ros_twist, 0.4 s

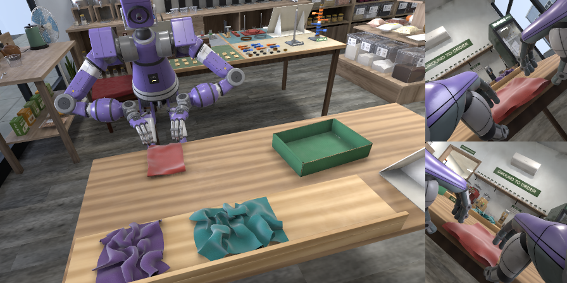R 437 -60 19, 63 19 -76, 72 22 65, 43, tips 15 18 124, 21 76 125, 4 76 125, -13 77 122. L 437 62 12, 62 -17 -76, -73 21 -65, 43, tips 15 -17 125, 21 -75 125, 4 -75 125, -13 -77 122. Base. Camera 1442 53 658, -81 14 -57, 22 97 -7

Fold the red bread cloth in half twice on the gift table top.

right_twist: {linear: {x: -0.001, y: 0.025, z: -0.046}, angular: {x: 0.03, y: -0.11, z: 0.00}}
right_gripper: {position: 0.044}
right_thumb: {thumb_x: 0.000, thumb_y: 0.000, thumb_z: 0.000}
right_index: {index_x: 0.000, index_y: 0.000, index_z: 0.000}
right_middle: {middle_x: 0.000, middle_y: 0.000, middle_z: 0.000}
right_ring: {ring_x: 0.000, ring_y: 0.000, ring_z: 0.000}
left_twist: {linear: {x: -0.002, y: -0.003, z: -0.028}, angular: {x: -0.04, y: -0.12, z: -0.04}}
left_gripper: {position: 0.044}
left_thumb: {thumb_x: 0.000, thumb_y: 0.000, thumb_z: 0.000}
left_index: {index_x: 0.000, index_y: 0.000, index_z: 0.000}
left_middle: {middle_x: 0.000, middle_y: -0.004, middle_z: 0.000}
left_ring: {ring_x: 0.000, ring_y: 0.000, ring_z: 0.000}
cmd_vel: {linear: {x: 0.000, y: 0.000}, angular: {z: 0.000}}
